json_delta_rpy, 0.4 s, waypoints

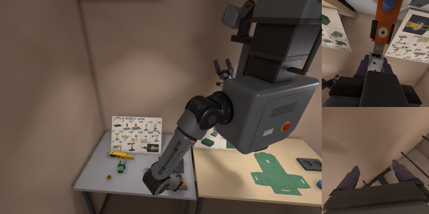R 502 -247 735, 68 0 73, 0 100 0, 94. L 394 167 166, 88 -47 -1, 47 88 0, 38. Base. Camera -361 591 1017, 79 -35 -50, -40 -92 1

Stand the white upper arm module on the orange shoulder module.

{"right": {"position": {"x": 0.1, "y": 0.0, "z": 0.0}}, "left": {"position": {"x": 1.2, "y": 0.7, "z": -4.2}, "rotation": {"roll": -0.2, "pitch": -0.6, "yaw": 0.0}, "grip": 0.29}}
